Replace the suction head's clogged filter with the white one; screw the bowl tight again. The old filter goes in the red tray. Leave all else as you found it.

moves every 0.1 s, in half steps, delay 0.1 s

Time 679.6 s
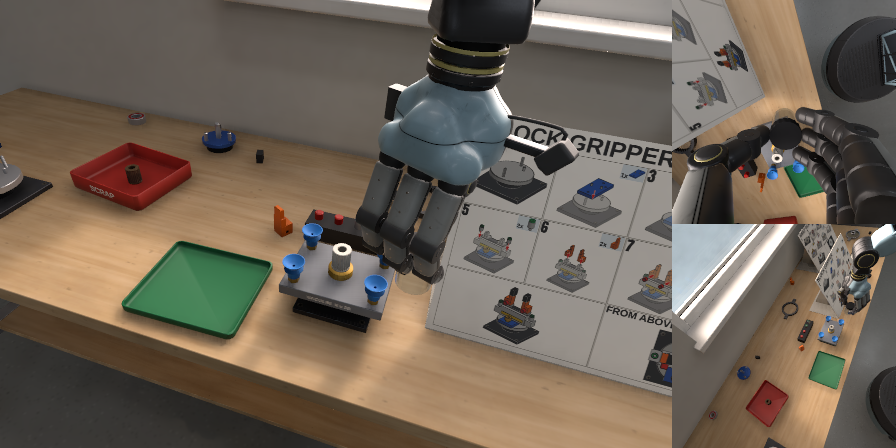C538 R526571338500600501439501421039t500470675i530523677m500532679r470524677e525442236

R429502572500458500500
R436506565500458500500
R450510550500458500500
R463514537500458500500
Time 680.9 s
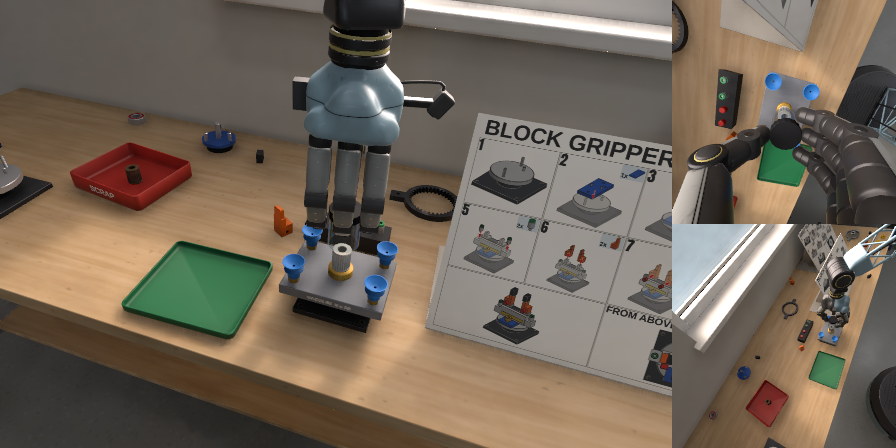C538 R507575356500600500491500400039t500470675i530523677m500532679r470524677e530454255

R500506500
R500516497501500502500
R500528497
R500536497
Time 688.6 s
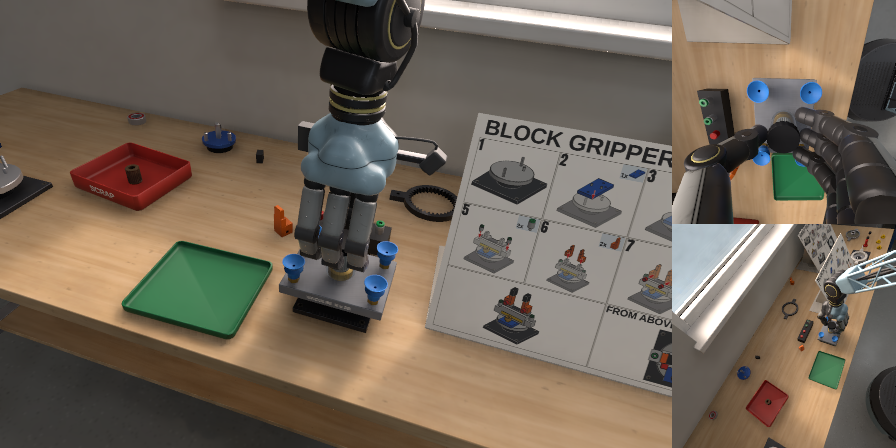C538 R507588356500600500468500405042t500466676i530523677m500531678r470525677e456447281

R499500498500474500500t500496500i500505500m500504500r500505500
R499500498500456500500t500491500i500512501m500508500r500511501
R500500500500430500500t500490500i500513501m500506500r500511501
R501498502500410500500t500494500r500509501
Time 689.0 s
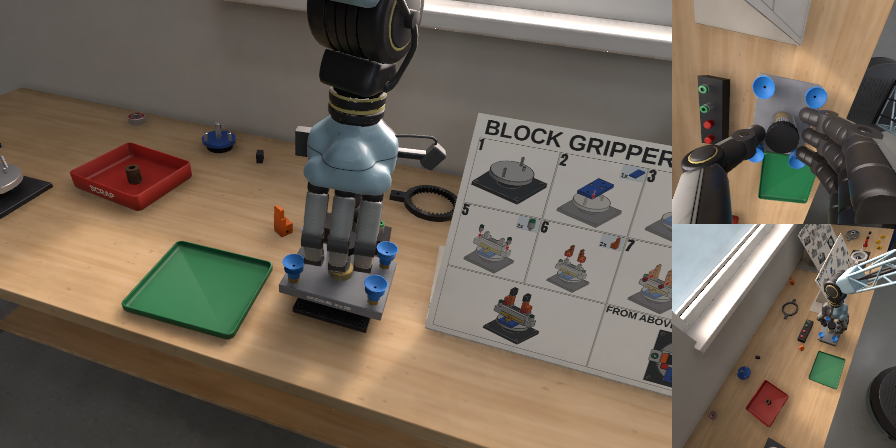C538 R507588356500600500490500401052t500461676i530530677m500536678r470531678e458446280

R500498500500398500500t500499500i500506501
R500500500500396500500t500502500
R500500500501396502500
R498498501501396502500r500501500
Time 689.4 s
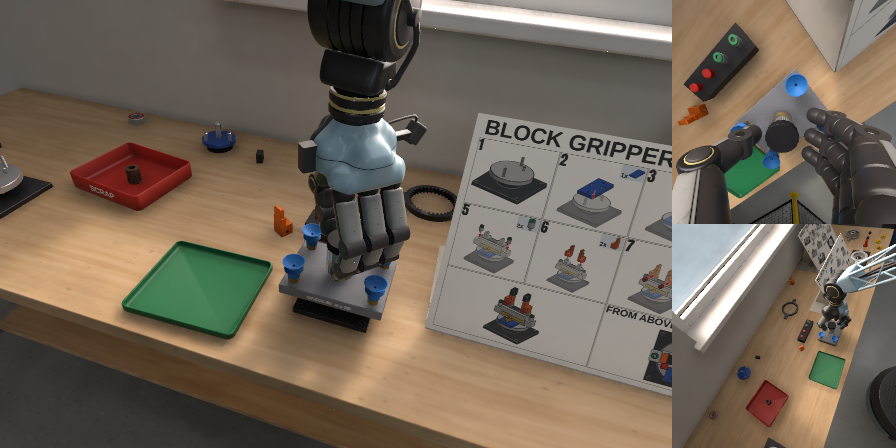C538 R507588356500600500557499418057t500458676i530538678m500538678r470538678e465444278

R500498500500396500500
R500500500500396500500
R500500500500396500500
R500500500501396502500
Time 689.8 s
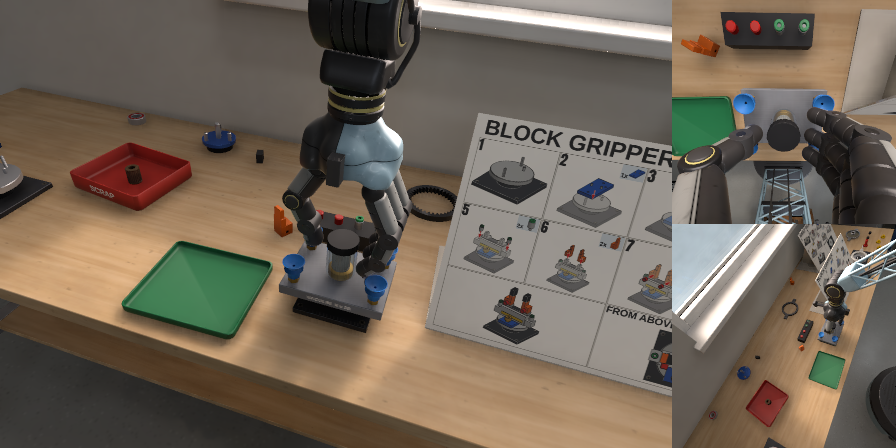C538 R507588356500600499597500476056t500459676i530538678m500538678r470538678e473443275

R499498498501396502500
R500500500501396502500
R500500500500396500500
R500500500500396500500
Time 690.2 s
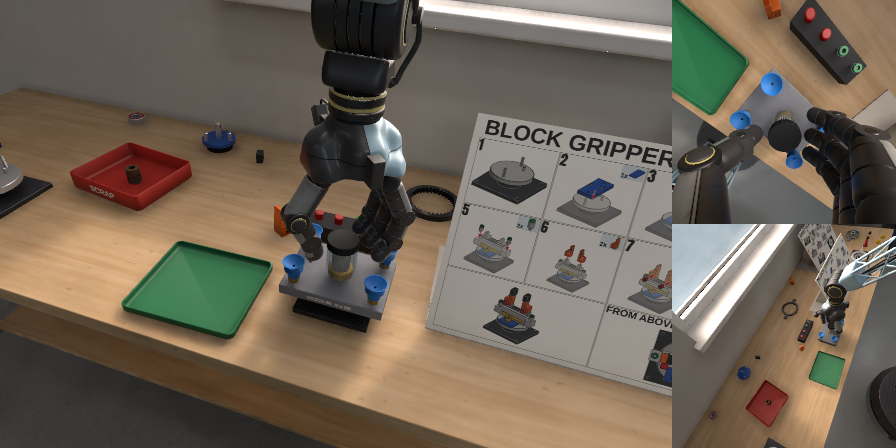C538 R507588356500600500588500547056t500459676i530538678m500538678r470538678e481443273

R500498500500396500500e547502486
R500498500500396500500
R502500499501396502500
R500500500501396502500
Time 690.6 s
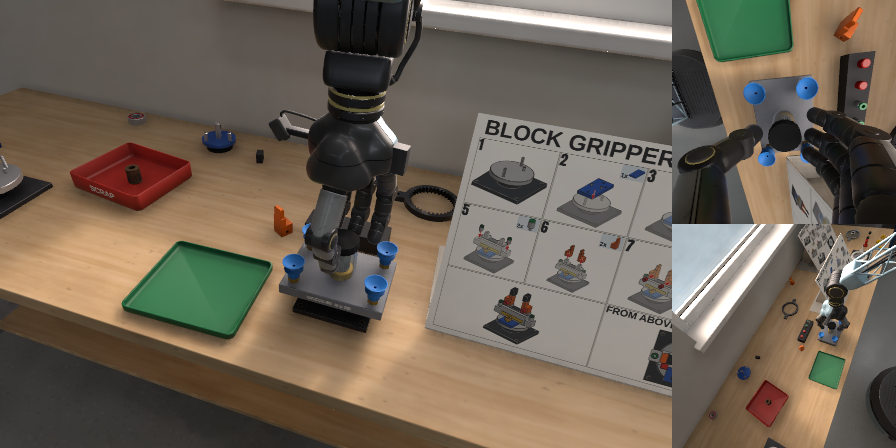C538 R507588356500600500535500594056t500459676i530538678m500538678r470538678e489443270

R500500500500398500500
R500500500500396500500
R500500500500396500500
R500500500500396500500
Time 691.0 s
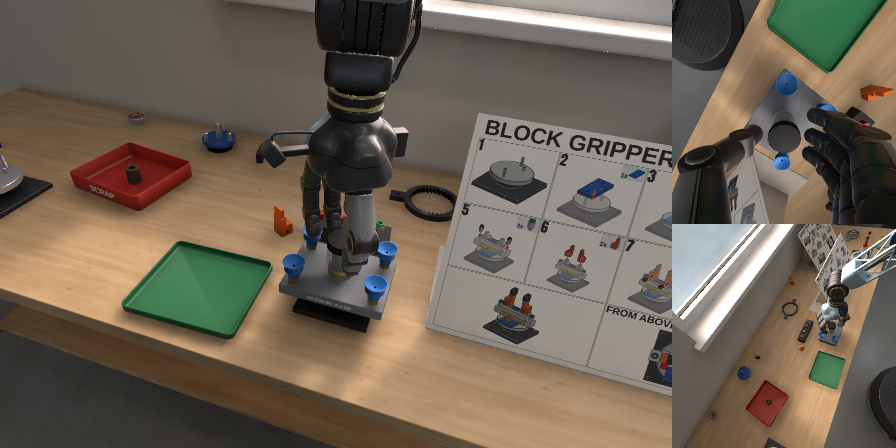C538 R507588356500600500464500593056t500459676i530538678m500538678r470538678e497444268

R500500500500396500500
R500500500500396500500
R500500500500396500500
R500500500500396500500
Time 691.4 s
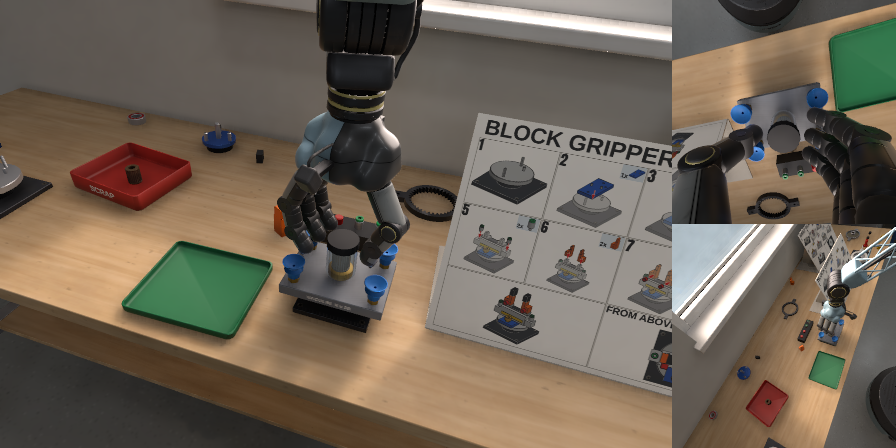C538 R507588356500600500411500546056t500459676i530538678m500538678r470538678e506446266

R499500498501396502500
R500500500501396502500
R500500500500398500500e553522488
R498500501500396500500
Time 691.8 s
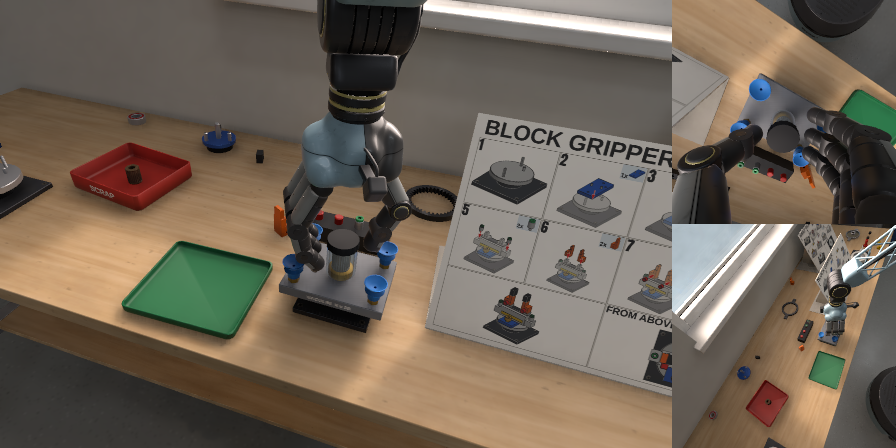C538 R507588356500600500403500475056t500459676i530538678m500538678r470538678e515449263

R500500500500396500500
R502500499500396500500
R500500500503398500500
R498500501501410502500
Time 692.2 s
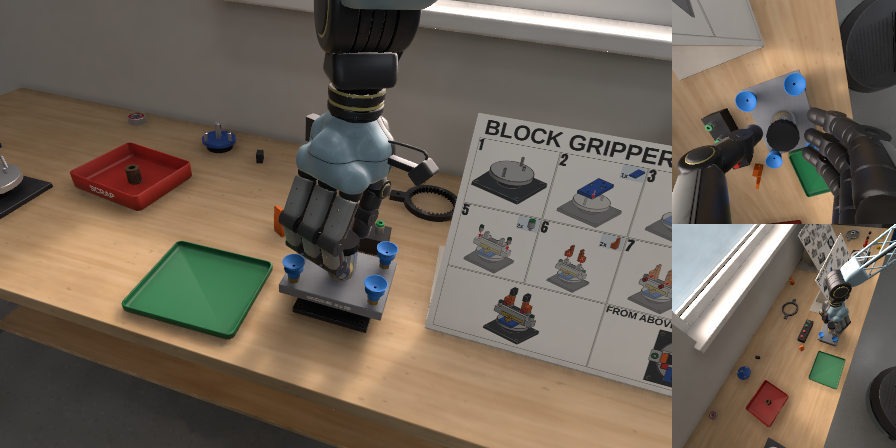C538 R507588356500600499444500417056t500459676i530538678m500538678r470538678e525454262

R500500500500426500500
R498500501500448500500
R500500500500468500500
hold
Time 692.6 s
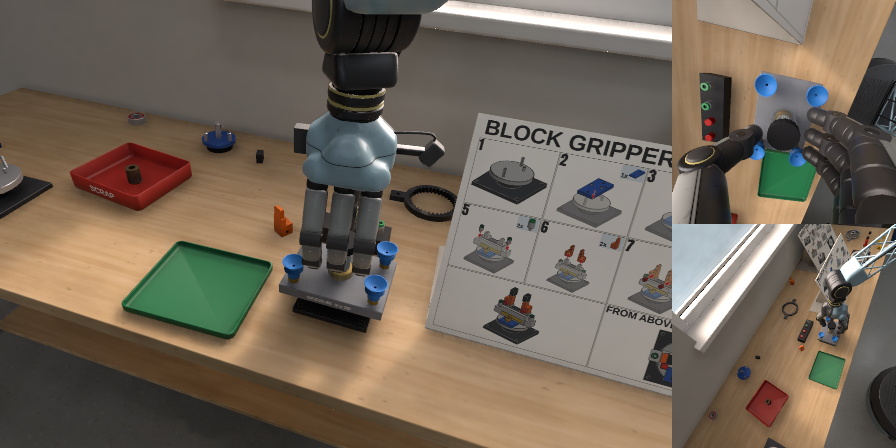C538 R507588356500600500488500401056t500459676i530538678m500538678r470538678e532459260

hold
hold
hold
hold
Rt500503500i500496500m500496500r500496500
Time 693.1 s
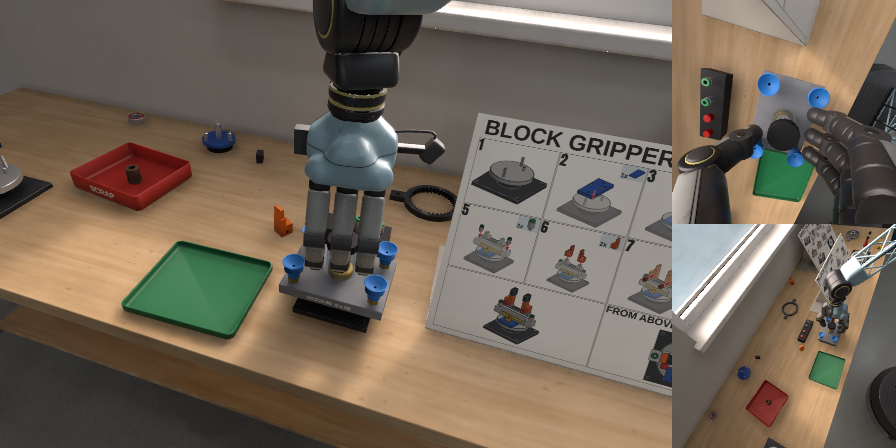C538 R507588356500600499491499400056t500459676i530538678m500538678r470538678e533459260

R500496500t500507500i500493500m500493500r500493500
Rt500510500i500489500m500489500r500490500
R500494503500502500500t500512500i500488500m500488500r500488500
Rt500508500i500498500m500498500r500494500
R501498502500504500500t500502499i500501499m500499499r500500499
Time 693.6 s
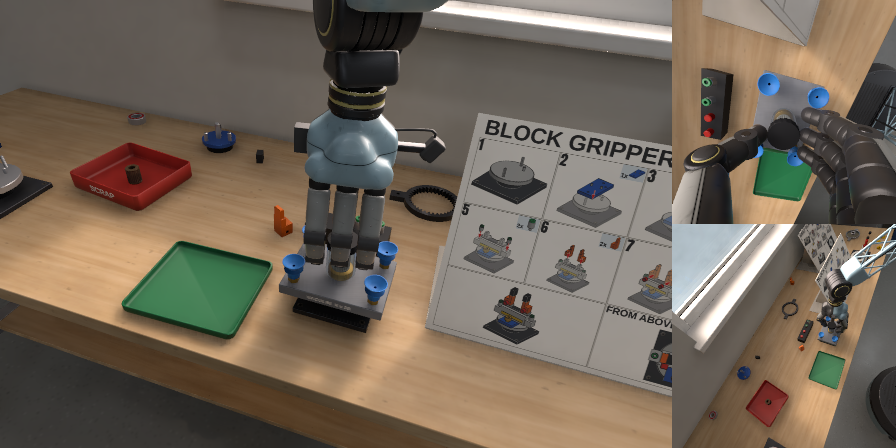C538 R507587356500600499490499400040t500467676i530529678m500530679r470529678e533459260

R500500500500510500500t500504498i500501499m500495498r500501499
R500500500500518500500t500507497i500497499m500492498r500499499
R500498500500538500500
R500498500500560500500t500509498i500495499m500490498r500496499
